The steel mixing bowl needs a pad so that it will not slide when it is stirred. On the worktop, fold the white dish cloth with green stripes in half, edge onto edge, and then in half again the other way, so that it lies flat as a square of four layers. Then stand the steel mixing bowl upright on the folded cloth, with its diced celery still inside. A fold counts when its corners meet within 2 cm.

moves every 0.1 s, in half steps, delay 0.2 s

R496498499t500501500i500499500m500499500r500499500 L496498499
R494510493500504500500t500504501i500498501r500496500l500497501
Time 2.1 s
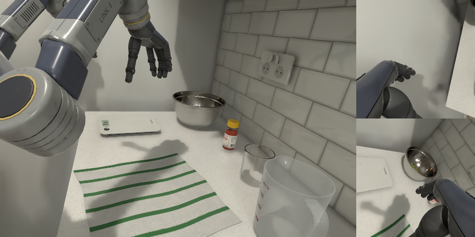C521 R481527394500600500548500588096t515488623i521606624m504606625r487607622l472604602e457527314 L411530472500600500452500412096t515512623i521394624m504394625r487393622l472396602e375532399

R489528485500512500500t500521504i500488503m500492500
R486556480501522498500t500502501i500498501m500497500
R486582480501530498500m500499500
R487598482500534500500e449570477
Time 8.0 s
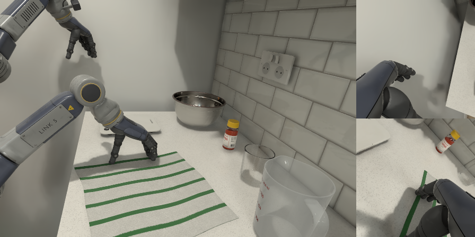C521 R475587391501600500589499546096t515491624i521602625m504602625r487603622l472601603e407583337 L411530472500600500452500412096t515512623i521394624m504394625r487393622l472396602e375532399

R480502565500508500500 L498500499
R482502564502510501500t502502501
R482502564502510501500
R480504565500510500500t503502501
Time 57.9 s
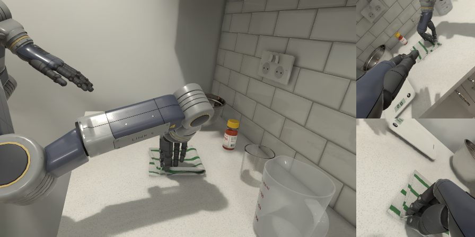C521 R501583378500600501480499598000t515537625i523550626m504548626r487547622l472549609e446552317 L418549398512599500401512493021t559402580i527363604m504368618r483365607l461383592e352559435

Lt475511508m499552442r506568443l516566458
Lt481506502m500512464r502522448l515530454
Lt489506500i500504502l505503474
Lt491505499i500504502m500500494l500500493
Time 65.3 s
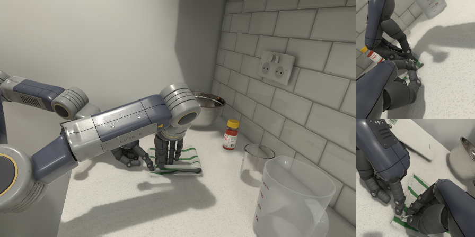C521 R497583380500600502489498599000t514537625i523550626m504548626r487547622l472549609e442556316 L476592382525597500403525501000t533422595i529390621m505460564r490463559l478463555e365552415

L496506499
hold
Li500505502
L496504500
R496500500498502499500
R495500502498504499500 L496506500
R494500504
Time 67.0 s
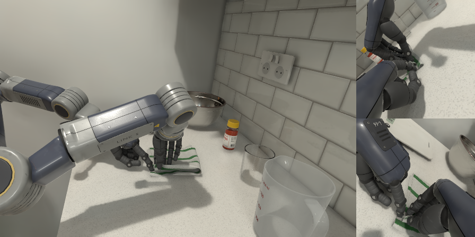C521 R496583380500600501492499600000t514537625i523550626m504548626r487547622l472549609e440557316 L476592382526597499403526501000t533422595i529390622m505460564r490463559l478463555e365552414

R502504490 Li500504501
R500502494
hold
hold
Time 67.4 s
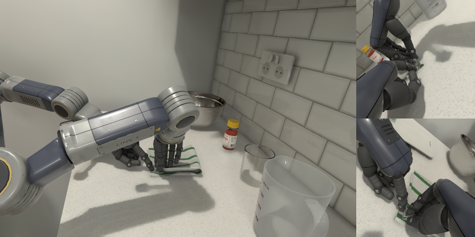C521 R497584377500600501491499600000t514537625i523550626m504548626r487547622l472549609e440557315 L476592382526597499403526501000t533422595i529390622m505460564r490463559l478463555e365552415

hold
R497496497499498497500t502517494i498491497m500497498r500501500l500502501
R500496496t501506497i498501499m500506499r500508500l498507501
R501494492t501494499i499513501m500516501r500515500l499516501e503490493
R501494492t501490499i500516501m500513500r500517500l500518500
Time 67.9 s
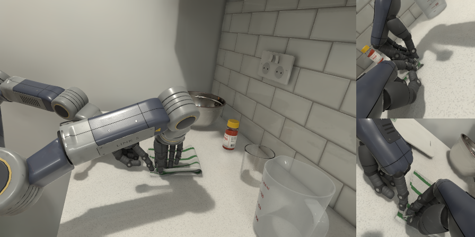C521 R497584377500600501490499599000t514537625i522550626m504548626r487548622l472550609e440557315 L476592382526597499403526501000t533422595i529390621m505460564r490463559l478463555e365552415

R502494490t501489500i500517500m500512500r500511500l502511499
R501494492502498501500t500494500i500508498r500506500l502505499
R501492492i499502499
R501492492l500501500
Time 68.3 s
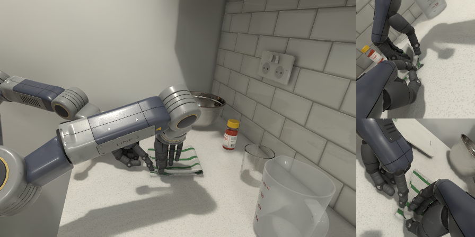C521 R498583375500600501490499599023t515528624i521567626m504564625r487566622l472568609e441555314 L476592382526597499403526501000t533422595i529390621m505460564r490463559l478463555e365552415

R502490494
R501486496
R501482496
R501482498
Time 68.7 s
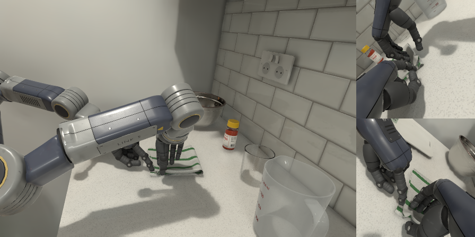C521 R499581374500600502489499599025t515527624i521567625m504566625r487567622l472569609e441554313 L476592382526597499403526501000t533422595i529390621m505460564r490463559l478463555e365552415

R498488499
hold
hold
Li500503501
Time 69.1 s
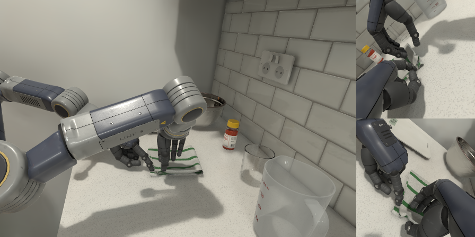C521 R499578374500600501489499599025t515527624i521567625m504566625r487567622l472569609e442553313 L476592382526597499403526501000t533422595i529390621m505460564r490463559l478463555e365552415

hold
hold
R498500499
hold
R498500499
Li500504501
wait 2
R499500485
R501504475
R500510477 L494504498
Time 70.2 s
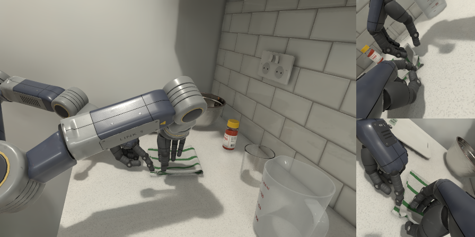C521 R499579373500600501489499599025t515527624i521567625m504566625r487567622l472569609e442553313 L476592382525597499403525501000t533422595i529390621m505460564r490463559l478463555e365552414

R496516488
R495518496
R497518501 L496506500499500502500i500504502
R497516501
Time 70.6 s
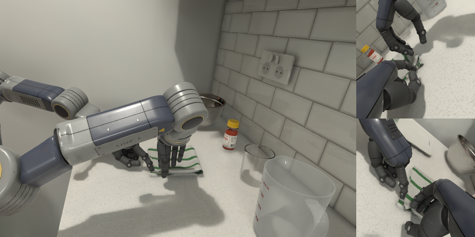C521 R499581369500600502489498599025t515527624i521567625m504566625r487567622l472569609e440554312 L476592382525597500403525501000t533422595i529390621m505460564r490463559l478463555e365552414

R497512501
R497510503
R497508503
R497506501
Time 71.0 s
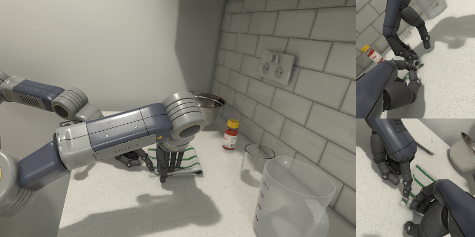C521 R499585370500600502489498599025t515527624i521567625m504566625r487567622l472569609e439556313 L476592382526597499403526501000t533422595i529390621m505460564r490463559l478463555e365552415

R497502501
R497502501
R498500499i501500500m500501500 L496504499
R498490499
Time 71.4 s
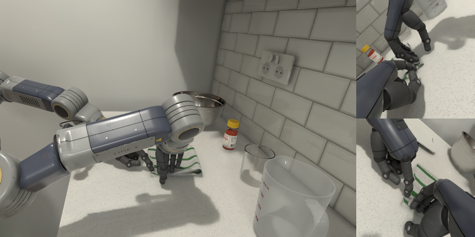C521 R499586370500600502489498599024t515527624i521566625m504566625r487567622l472569609e439557313 L476592382526597499403526501000t533422595i529390621m505460564r490463559l478463555e365552415

R500478500e511484493
R510466502 L496506500
R521462501
R533470504 L496504500
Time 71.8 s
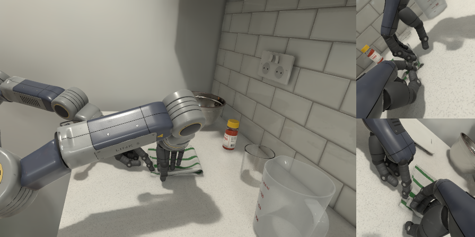C521 R499583371500600501489499599025t515527624i522566625m504567625r487567622l472569609e440555313 L476592382526597499403526501000t533422595i529390621m505460564r490463559l478463555e365552415

R539484504
R524494505 Li499504501
R506496502 L496506499
hold
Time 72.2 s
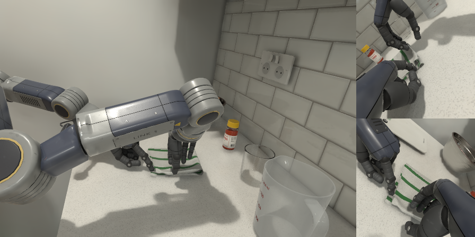C521 R507578371500600501489499599025t515527624i522566625m504567625r487567622l472569609e446549315 L476592382526597499403526501000t533422595i529390621m505460564r490463559l478463555e365552415

L494504500
hold
Li500504502
R502498501
R525498507
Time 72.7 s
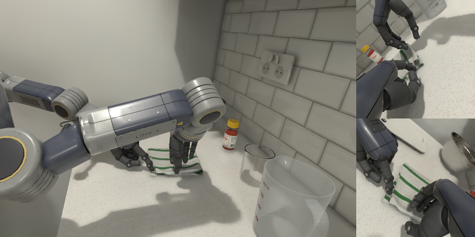C521 R507578371500600501489499599025t515527624i522566625m504567625r487567622l472569609e447549315 L476592382525597499403526501000t533422595i529390621m505460564r490463559l478463555e365552415

R549496516499500502500
R552502520
R545510517
R526518510 L496506500i500504501
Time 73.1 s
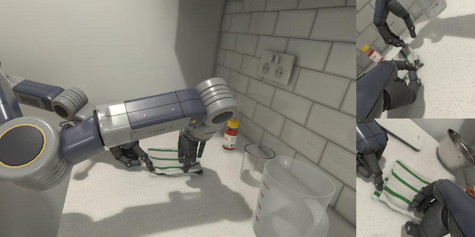C521 R514578374499600501489499599025t515527624i522566625m504567625r487567622l472569609e452546319 L476592382526597499403526501000t533422595i529390622m505460564r490463559l478463555e365552415

R509522504
R500524500 L494504500
R498522499
R498518499 L496504500
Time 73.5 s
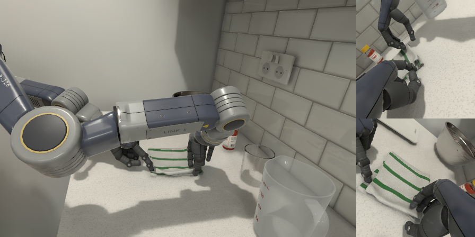C521 R520583376499600501489499599025t515527624i522566625m504567625r487567622l472569609e456544324 L476592382526597499403526501000t533422595i529390621m505460564r490463559l478463555e365552415

R498512499
R496506499 Li499503501
R496502499
hold
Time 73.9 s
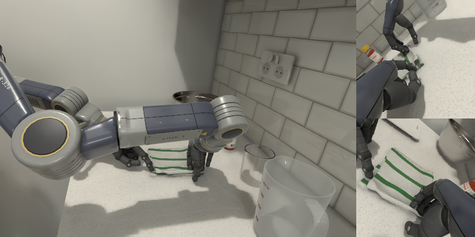C521 R520586376499600501489499599025t515527624i522566625m504567625r487567622l472569609e455545325 L476592382525597499403525501000t533422595i529391621m505460564r490463559l478463555e365552415

R498498499i499500500m500499500
R498488499e503490497
R496474500e505484493
R494454500500502500500
R492446499
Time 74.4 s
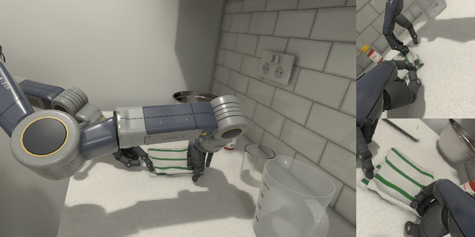C521 R520585376499600501489499599025t515527624i521566625m504566625r487567622l472569609e456543324 L476592382525597499403525501000t533422595i529390621m505460564r490463559l478463555e365552415

R494462500501502498500
hold
hold
hold
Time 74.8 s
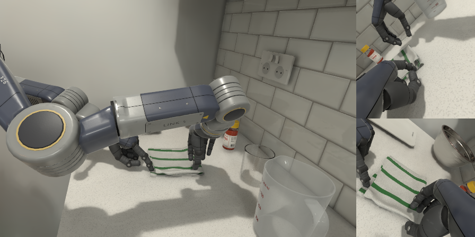C521 R519576376500600501490499600024t515527624i521566625m504566625r487567622l472569609e456541322 L476592382525597499403525501000t533422595i529390621m505460564r490463559l478463555e365552415

L496490499
L494478498502500505500
L489462502502498505500i500502501
L481450510i501498500
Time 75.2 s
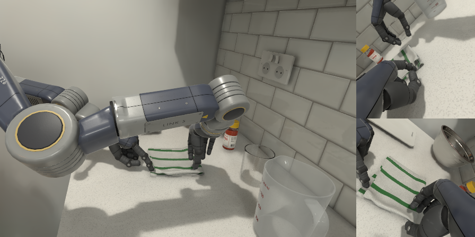C521 R519577376500600501491499600024t515527624i521566625m504566625r487567622l472569609e456542322 L476591382525597499403525501000t533422595i528392622m505460564r490463559l478463555e365551415

L474446535501498503500i501497499
L467448558500498504500i500498499
L464460574500498506500
L463474580500498506500
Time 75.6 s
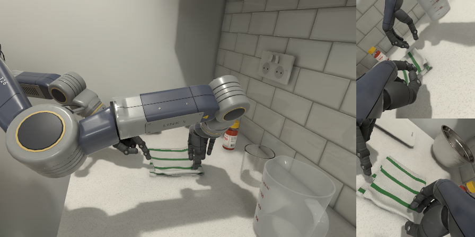C521 R519576376500600501491499600024t515527624i521566625m504566625r487567622l472569609e456542322 L472581387522598501402522500000t533422595i529391622m505460564r490463559l478463555e364552421

L466486585500498504500
L468492584500498504500
L473498571
L480500554499498504500
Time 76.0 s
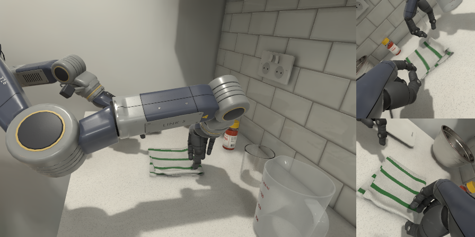C521 R519577376500600501491499600024t515527624i521566625m504566625r487567622l472569609e456542322 L465576405519598501402519498000t533422595i529390621m505460564r490463559l478463555e358555431

L489500530
hold
hold
L496498499
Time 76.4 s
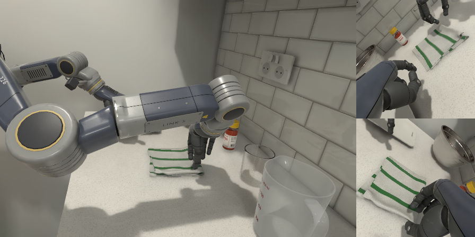C521 R519577376500600501491499600024t515527624i521566625m504566625r487567622l472569609e456542322 L462576415516599500401516497000t533422595i529390621m505460564r490463559l478463555e356556434

R497494501t500496500i500505500m500505500r500505500l500505500
R497478514502502501500t500487500i500513500m500514500r500511500l500511500 L494494498
R498458529504504501500r500512500 L491490496
R499436549506504500500i500508500l500508500 L484486496
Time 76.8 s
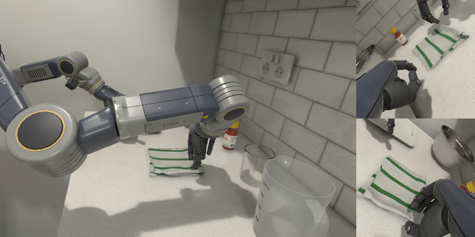C521 R519576376500600501491499600026t515526624i521567625m504567625r487568622l472570609e456542322 L462576415516599501401516497000t533422595i529390621m505460564r490463559l478463555e356556434

R500422568511504500500 L481484495
R499422581511506500500 L479484494
R499430587511508500500e526470538 L479484494e495500509
R501440594511506500500e524470543 L477486493e495500509
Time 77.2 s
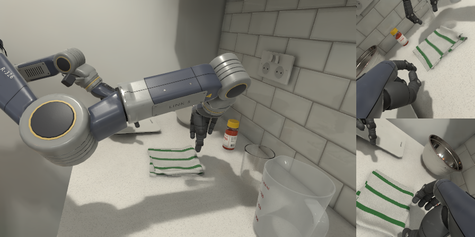C521 R520562389499600507494493600051t515514624i521580625m504580625r487580622l472582609e461536329 L459573414517599501401517497000t533422595i529390621m505460564r490463559l478463555e354557434

R501448599513506500500e523476553 L477486493
R502460603513506500500e519482558 L477488493
R501470605511506500500e515484561 L477488493
R500484607511506498500e512490564 L476490491
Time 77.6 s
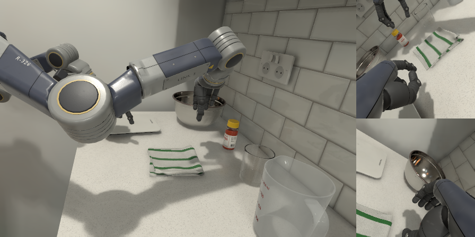C521 R521550410499599516499484599051t515514624i521580625m504580625r487580622l472582609e466531339 L454570413517599501401517497000t533422595i529390621m505460564r490463559l478463555e353558436

R500496607511506498500e506494564 L476490491
R501508594509506499500 L477490493
R499518577507504498500 L481492495
R499524553 L485494494
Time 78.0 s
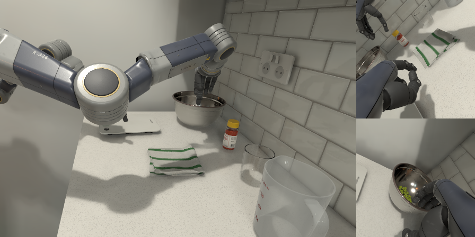C521 R522547434500597523503477597051t515514624i521580625m504580625r487580622l472582609e468529353 L450568412517599501401517497000t533422595i529390621m505460564r490463559l478463555e351559436

R498524533503502499500 L489496494
R499512515
L496498499
R496498499
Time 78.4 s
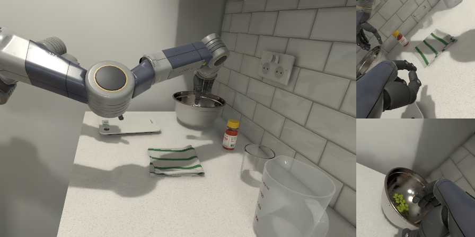C521 R523552445501597525505475597051t515514624i521580625m504580625r487580622l472582609e467530359 L447567411516599501401516497000t533422595i529390621m505460564r490463559l478463555e350560436

hold
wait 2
R496496499
R494496498
hold
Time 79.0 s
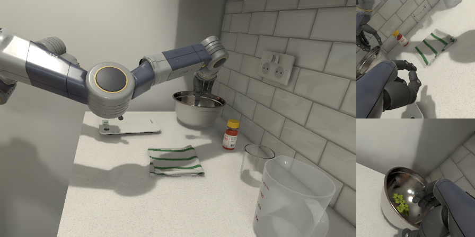C521 R523553445501597526505474597051t515514624i521580625m504580625r487580622l472582609e467530359 L447567411516599501401516497000t533422595i529390621m505460564r490463559l478463555e350560436

hold
hold
R497510503
R497522507
R498534510
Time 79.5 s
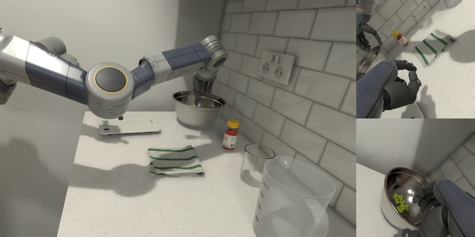C521 R523552445501597526505474597051t515514624i521580625m504580625r487580622l472582609e467530359 L447567411516599501401516497000t533422595i529390621m505460564r490463559l478463555e350560436

R498542510
R498544510
R498542512
R496532509
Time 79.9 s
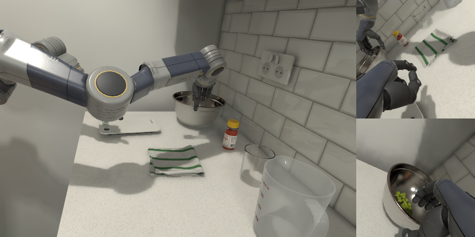C521 R523561447501597526505474597051t515514624i521580625m504580625r487580622l472582609e466534361 L447567411516599501401516497000t533422595i529390621m505460564r490463559l478463555e350560436

R496522505
R496510500
hold
R496498499
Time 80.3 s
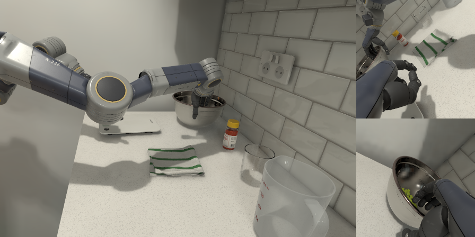C521 R523568449501597526505474597051t515514624i521580625m504580625r487580622l472582609e465536363 L447567411516599501401516497000t533422595i529390621m505460564r490463559l478463555e350560436

hold
Rt500505500i500496500m500496500r500495500l500496500
R496496500501500498500t500506500i500495500m500495500l500495500
Ri500495500m500495500r500494500l500495500
Rt500504500i500495500m500495500r500494500l500495500
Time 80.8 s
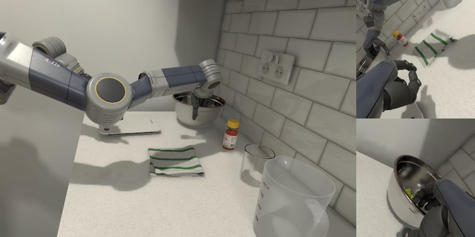C521 R523568449501597526505474597047t515516624i521578625m504578625r487578622l472580609e465536363 L447567411516599501401516497000t533422595i529390621m505460564r490463559l478463555e350560436

Rt500504500i500495500m500495500r500494500l500495500
Ri500495500m500495500r500494500l500495500
Rt500504500i500495500m500495500r500494500l500495500
Rt500504500i500495500m500495500r500494500l500495500
